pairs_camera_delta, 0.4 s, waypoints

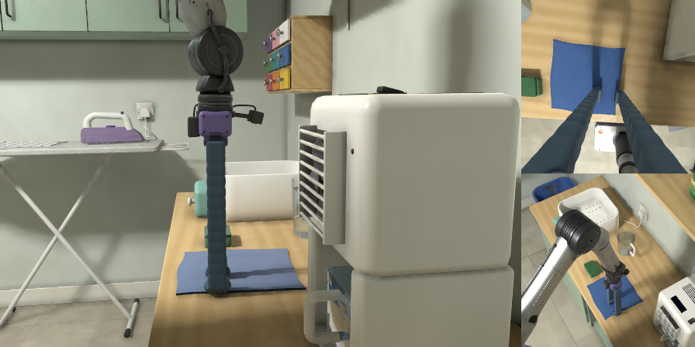R -83 190 906, 0 99 15, 9 15 -98, 45. Camera 357, -1 -99 -16

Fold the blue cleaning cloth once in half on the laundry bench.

position x=+0 y=+10 z=+2 rotation rx=+0.1 ry=+0.1 rz=-0.3 grip=+1
